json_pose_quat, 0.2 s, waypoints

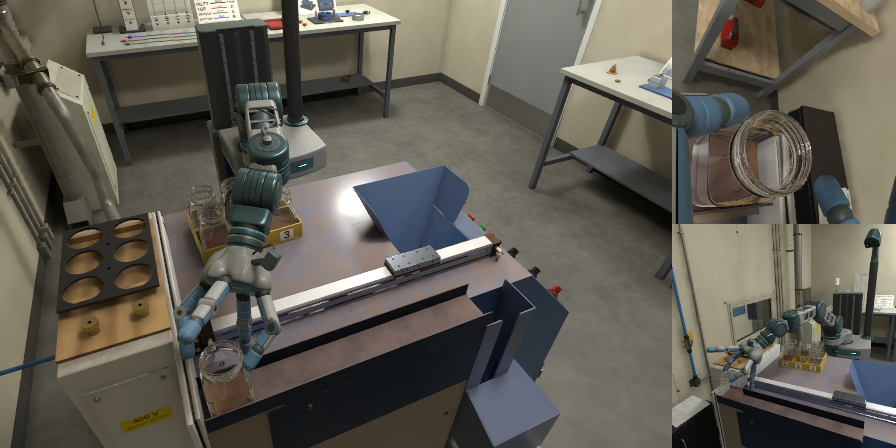R 891 -314 151, 68 -49 -55, -59 -81 0, 74, tips 0 -47 157, 124 0 138, 0 47 157, -124 0 138. Base. Camera 1311 -326 696, -71 34 -62, 42 91 1
{"arm": {"position": [0.891, -0.314, 0.151], "rotation": [0.146, 0.837, -0.272, 0.453], "gripper": 0.074, "thumb": [0.000, -0.047, 0.157], "index": [0.124, 0.000, 0.138], "middle": [0.000, 0.047, 0.157], "ring": [-0.124, 0.000, 0.138]}, "base": [0.000, 0.000, 0.000]}

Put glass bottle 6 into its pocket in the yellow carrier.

{"arm": {"position": [0.896, -0.318, 0.143], "rotation": [0.146, 0.836, -0.271, 0.455], "gripper": 0.066, "thumb": [0.000, -0.042, 0.157], "index": [0.124, 0.000, 0.139], "middle": [0.000, 0.043, 0.157]}}
